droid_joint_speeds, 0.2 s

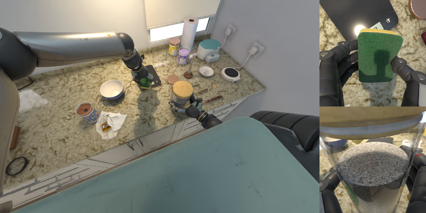R joints -52 37 3 131 6 7 116, 418 -260 117, 94 34 -9, 34 -94 0, 89, tips 0 -53 145, 23 53 147, 0 54 147, -23 55 147. L joints 102 -3 -117 75 -49 5 -134, 616 -129 120, 27 -25 -93, -60 -80 4, 48, tips 0 37 145, 23 -29 147, 0 -29 147, -23 -29 147. Torso joints 842. Camera 117 -28 642, 47 -19 -86, -37 -93 0

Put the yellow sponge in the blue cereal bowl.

[0.00, 0.00, 0.00, 0.00, 0.00, 0.00, 0.00, 0.41, 0.000, 0.000, 0.000, 0.000, 0.000, 0.000, 0.000, 0.000, 0.000, 0.000, 0.000, 0.000, 0.02, 0.04, 0.00, -0.02, -0.04, 0.07, 0.00, 0.74, 0.000, 0.000, 0.000, 0.000, 0.000, 0.000, 0.000, 0.000, 0.000, 0.000, 0.000, 0.000, 0.000]
